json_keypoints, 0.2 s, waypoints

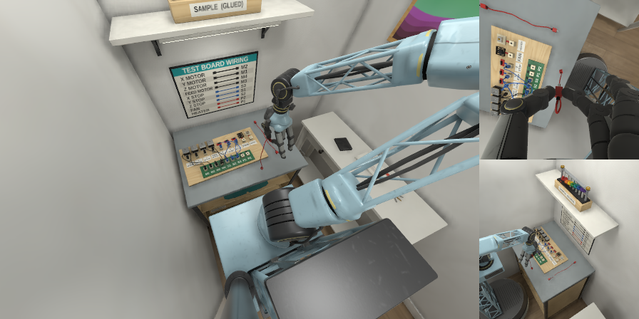R 411 -151 310, 3 0 -100, -96 -29 -3, 10, tips 0 -19 176, 30 94 176, 0 14 178, -30 106 172. Base. Camera 5 177 901, 50 -20 -84, -37 -93 0
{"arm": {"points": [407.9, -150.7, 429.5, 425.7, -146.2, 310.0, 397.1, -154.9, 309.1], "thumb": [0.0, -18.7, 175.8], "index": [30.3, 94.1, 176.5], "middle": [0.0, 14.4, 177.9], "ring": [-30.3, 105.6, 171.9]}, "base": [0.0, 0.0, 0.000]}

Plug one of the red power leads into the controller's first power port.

{"arm": {"points": [407.9, -150.7, 429.5, 420.9, -147.6, 309.9, 401.8, -153.4, 309.3], "thumb": [0.0, -12.3, 173.3], "index": [30.3, 93.0, 176.4], "middle": [0.0, 1.5, 171.9], "ring": [-30.3, 107.5, 170.9]}, "base": [0.2, -0.1, -0.001]}
